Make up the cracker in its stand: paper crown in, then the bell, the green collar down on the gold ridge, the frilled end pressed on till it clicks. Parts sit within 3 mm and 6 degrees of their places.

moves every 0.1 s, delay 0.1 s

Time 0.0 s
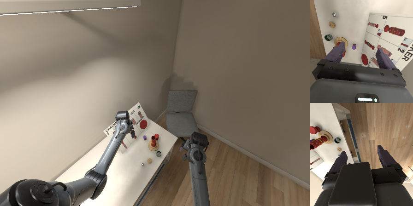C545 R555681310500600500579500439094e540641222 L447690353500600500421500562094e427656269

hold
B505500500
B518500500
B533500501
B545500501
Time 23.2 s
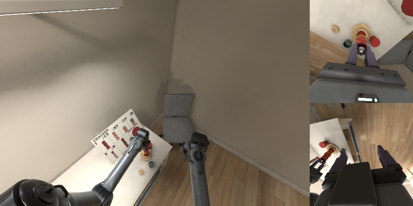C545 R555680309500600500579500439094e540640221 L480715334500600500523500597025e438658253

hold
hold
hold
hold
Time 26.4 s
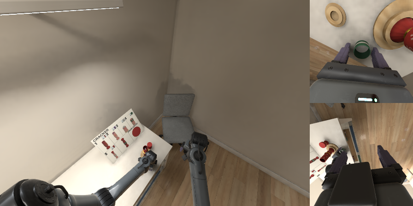C545 R555680309500600500579500439094e540640221 L493755312500600500524500597065e441658250

hold
L500500500500500500496
hold
L500500500500500500496
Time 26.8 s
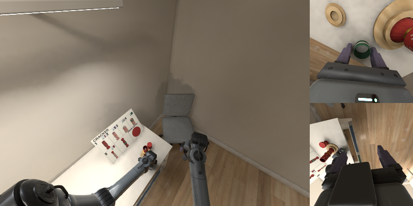C545 R555680309500600500579500439094e540640221 L493755312500600500524500597057e441658250

hold
L500500500500500500496
hold
L500500500500500500496
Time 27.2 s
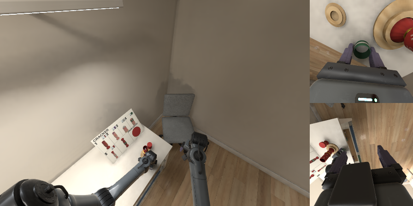C545 R555680309500600500579500439094e540640221 L493755312500600500524500597049e441658250

hold
L500500500500500500496
hold
L500500500500500500496
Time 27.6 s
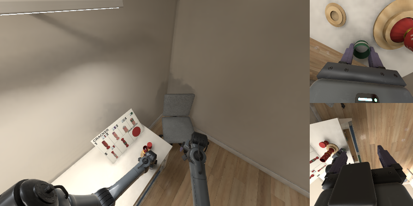C545 R555680309500600500579500439094e540640221 L493755312500600500524500597044e441658250

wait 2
L500493501
L500485501
L500478501
L500473500
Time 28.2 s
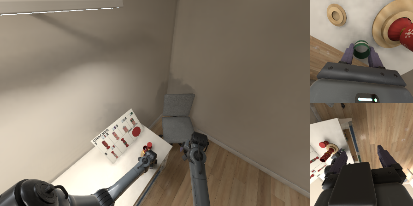C545 R555680309500600500579500439094e540640221 L493752312500600500524500597044e440658249

L500468500
L499466499
L499464500
L499463501
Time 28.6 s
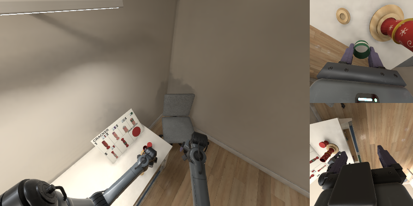C545 R555680309500600500579500439094e540640221 L493738312500600500524500597044e436659245

L500462502
L499463501
L498463503
L496464507
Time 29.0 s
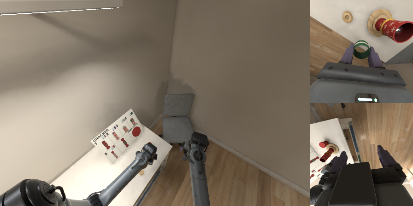C545 R555680309500600500579500439094e540640221 L492721312500600500524500597044e432659244

L492470516
L488480523
L485491528
L484499530
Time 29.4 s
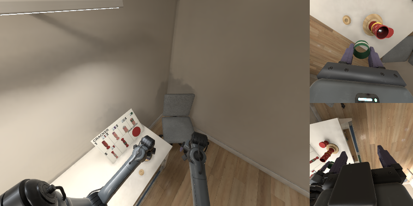C545 R555680309500600500579500439094e540640221 L489708319500600500524500597044e434659247

L485503528
L487504523
L491506515
L494507509
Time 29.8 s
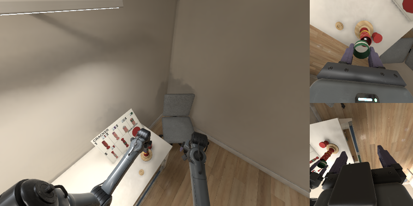C545 R555680309500600500579500439094e540640221 L482709331500600499524501597044e437658252

L497505504
hold
hold
L500500500
hold
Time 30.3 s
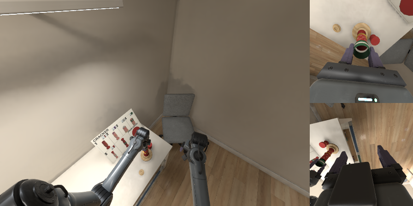C545 R555680309500600500579500439094e540640221 L480711333500600500524500597044e437658253

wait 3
L500502500
L500503501
L501504501
L501504501
L501503501
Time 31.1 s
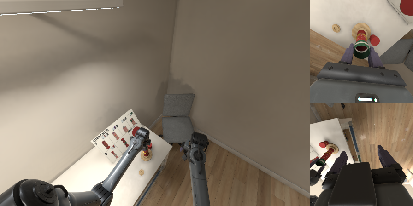C545 R555680309500600500579500439094e540640221 L481712333500600500524500597044e438658253

L500502501
L500501501
hold
hold
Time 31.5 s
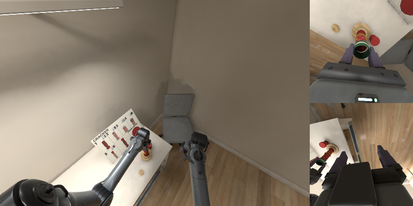C545 R555680309500600500579500439094e540640221 L481713334500600500524500597044e438658254

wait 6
L500501499
L500501498
hold
hold
hold
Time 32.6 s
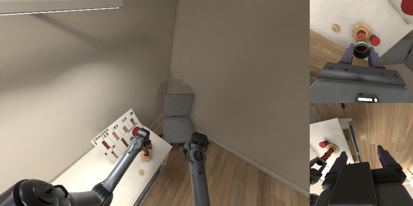C545 R555680309500600500579500439094e540640221 L481713333500600500524500597044e438658253

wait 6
L500501500
L500502500
L500502500
L500502500
L500502499
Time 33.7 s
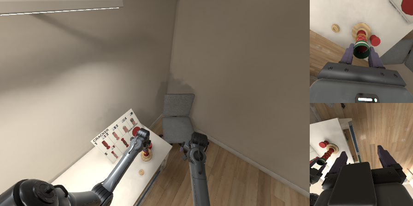C545 R555680309500600500579500439094e540640221 L481714333500600500524500597044e438658253

L500502499
hold
hold
hold
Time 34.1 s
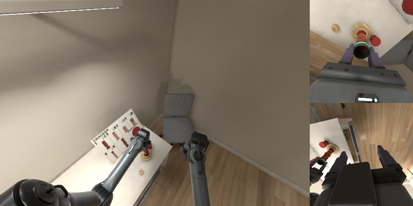C545 R555680309500600500579500439094e540640221 L481714333500600500524500597044e438658253

L500502500
L500505500
L500507501
L500508501
L500509500
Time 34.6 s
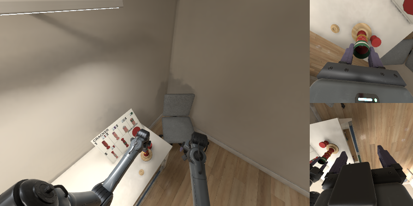C545 R555680309500600500579500439094e540640221 L481716333500600500524500597044e438658253

L501511500
L501511500
L500510500
L499510500
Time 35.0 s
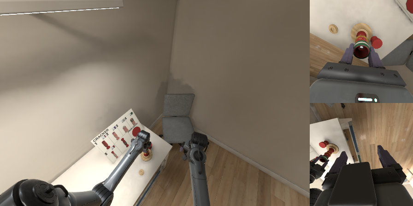C545 R555680309500600500579500439094e540640221 L481721333500600499524500597044e438658254

L500511501
L500511501
L500511500
L499509499
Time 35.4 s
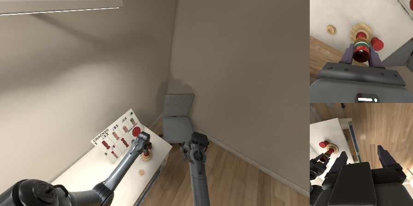C545 R555680309500600500579500439094e540640221 L481726333500600500524500597044e438658254

L500507500
L500506500
L500504500
hold
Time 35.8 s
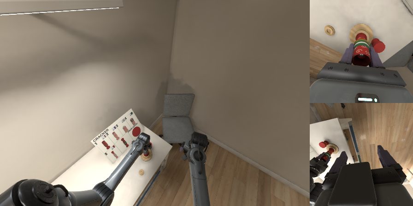C545 R555680309500600500579500439094e540640221 L481729333500600500524500597044e439658255

hold
L500501500500500500524
hold
hold
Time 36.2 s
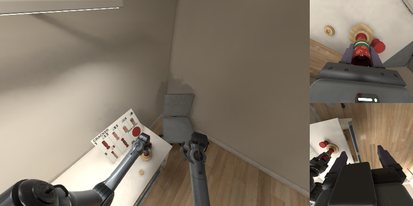C545 R555680309500600500579500439094e540640221 L481730333500600500524500597044e439658255

hold
hold
L500499500
hold
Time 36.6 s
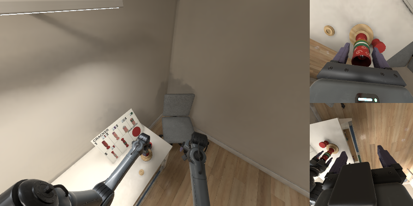C545 R555680309500600500579500439094e540640221 L481730333500600500524500597068e439658255

hold
hold
L500497500500503500500
L500494499500506500500
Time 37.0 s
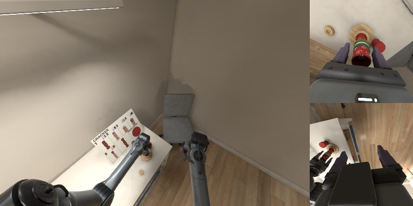C545 R555680309500600500579500439094e540640221 L481730333500600500524500597068e439658255

L499491500500509500500
L500488500500512500500
L500486500500514500500
L500484500500516500500
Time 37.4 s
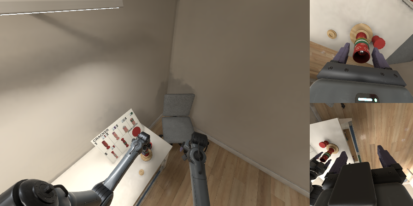C545 R555680309500600500579500439094e540640221 L481725333500600500539500592068e438658254

L500483500500517500500
L501483501500516500500
L500484501500516500500
L500484501499516500500
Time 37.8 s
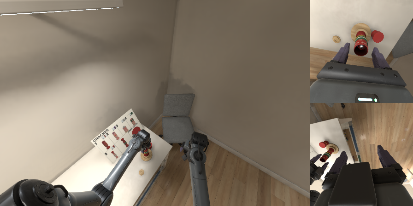C545 R555680309500600500579500439094e540640221 L481718333500600500561500579068e438658254

L501485502499516500500
L502488504500516500500
L502492506500516500500
L503496508500516500500
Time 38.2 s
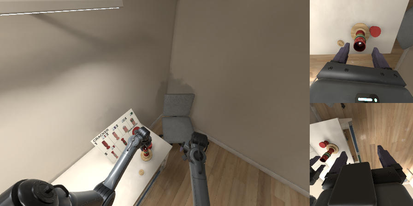C545 R555680309500600500579500439094e540640221 L481712334500600500579500561068e440658254

L504497509500516500500
L504497510500516500500
L503497510500516500500
L503498511500516500500
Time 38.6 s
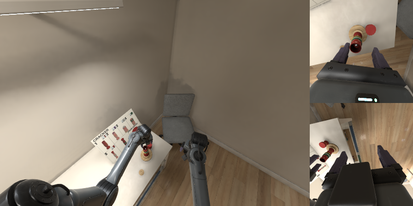C545 R555680309500600500579500439094e540640221 L483710339500600499592500540068e443657258

L505501512499516500500
L506504515499516500500
L506506517498516499500
L505507517498516499500
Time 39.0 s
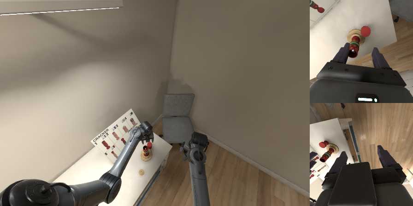C545 R555680309500600500579500439094e540640221 L485711345500600498599501516068e445655265

L505509517498516500500e503493521
L504512516498515500500
L503518510499513500500
L501524503500510500500
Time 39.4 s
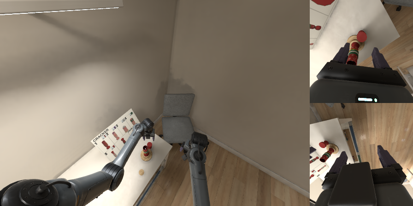C545 R555680309500600500579500439094e540640221 L487716352499600495600500492068e447652275

L500527498500507500500
L500527498501505500500
L500526499
L499526498
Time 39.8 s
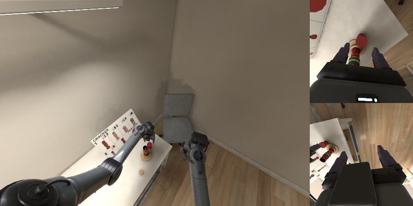C545 R555680309500600500579500439094e540640221 L487728351498600495598501481068e445650280

L500527499500500499500
L500526499
L500522499
L500518499
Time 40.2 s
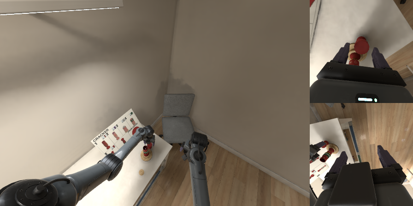C545 R555680309500600500579500439094e540640221 L487740351499600495598500481068e444648284

L499514499
L499510499
hold
hold
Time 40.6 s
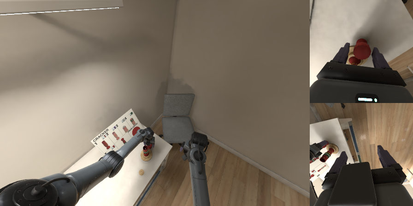C545 R555680309500600500579500439094e540640221 L487745350499600495598500481068e446646287

hold
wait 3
L501501500
L502501500
hold
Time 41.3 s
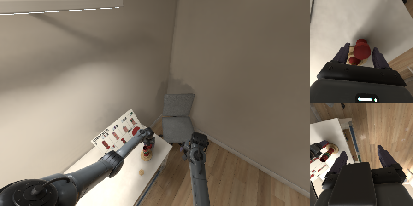C545 R555680309500600500579500439094e540640221 L487746350499600495598500481068e446646287

hold
hold
L500499500500500500492
L501499500500500500460
L501500500500500500460
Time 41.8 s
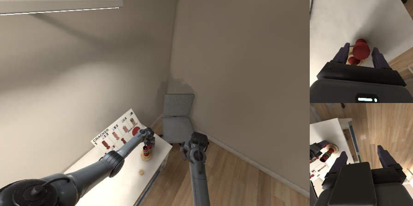C545 R555680309500600500579500439094e540640221 L487745350499600495598500481068e446646287

L501500500500500500460
L500500500
L500500500500500500460
L500500500500500500460
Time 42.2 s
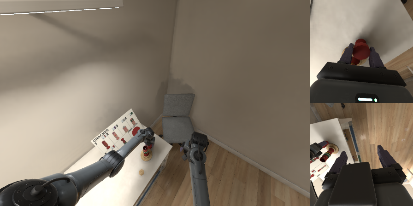C545 R555680309500600500579500439094e540640221 L488745350499600495598500481047e446646287

L500500500500500500490
L500500500500500500490
L500500500500500500490
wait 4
L500495500
L500488500
L500482501
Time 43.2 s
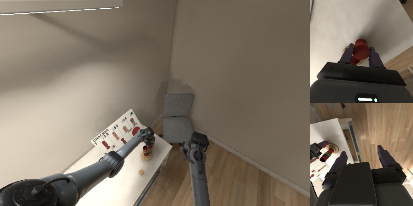C545 R555680309500600500579500439094e540640221 L488744350499600495598500481047e446646287

L500476501e497506489
L500471502e499506487
L500470501500499500500
L501469501500497500500
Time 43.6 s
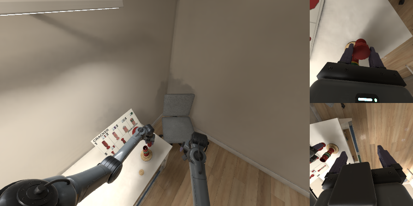C545 R555680309500600500579500439094e540640221 L488732351499600495598500482047e444649282

L500469502501495500500
L500470502501494500500
L500471501501494500500
L501470502501494500500
